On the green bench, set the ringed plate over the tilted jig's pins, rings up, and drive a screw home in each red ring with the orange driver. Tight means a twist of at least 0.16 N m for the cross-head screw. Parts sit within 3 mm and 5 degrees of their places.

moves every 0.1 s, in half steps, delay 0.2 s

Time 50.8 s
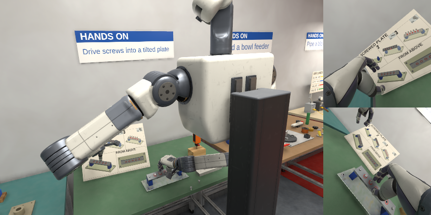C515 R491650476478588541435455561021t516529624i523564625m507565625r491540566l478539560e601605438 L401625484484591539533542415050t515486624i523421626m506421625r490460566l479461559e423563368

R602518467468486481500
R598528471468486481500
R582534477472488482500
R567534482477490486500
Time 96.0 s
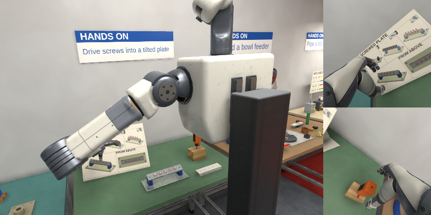C515 R548609547499600500458500591092t515494624i521600625m504602625r488603622l473596607e632579491 L401625484484591539533542415050t515486624i523421626m506421625r490460566l479461559e423563368

R502548500t500503500m500499500r500490500
R502548500t500514500i500492500m500499500
R502546498t500504500i500498500m500497500
R500544500t501510500i500495500m500494500
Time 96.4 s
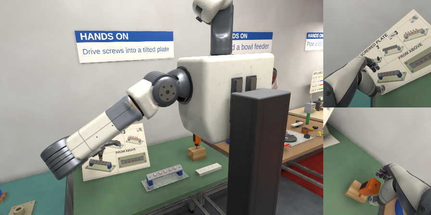C515 R548617547500600501458500591067t515505624i521587625m504588625r488587622l472588609e633580489 L401625484484591539533542415050t515486624i523421626m506421625r490460566l479461559e423563368

R500544500t500496500i500502500m500496500
R500542500
R500536500
R500526500
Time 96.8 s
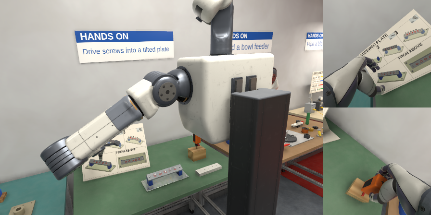C515 R548626547500600500458500591054t515514624i521582625m504585625r488585622l472587610e633582486 L401625484484591539533542415050t515486624i523421626m506421625r490460566l479461559e423563368

R500516500
R500506500
R500502500
hold
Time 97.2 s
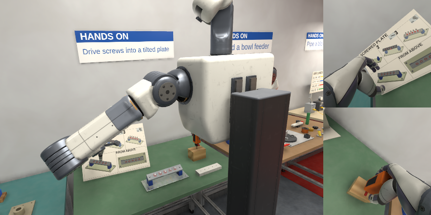C515 R548632547500600501458500591060t515510624i521584625m504585625r488585622l472587610e632584484 L401625484484591539533542415050t515486624i523421626m506421625r490460566l479461559e423563368

hold
Rt500505500i500495500m500495500r500495500l500496500
hold
Ri500495500m500495500r500495500
Rt500504500i500495500m500495500r500495500l500497499
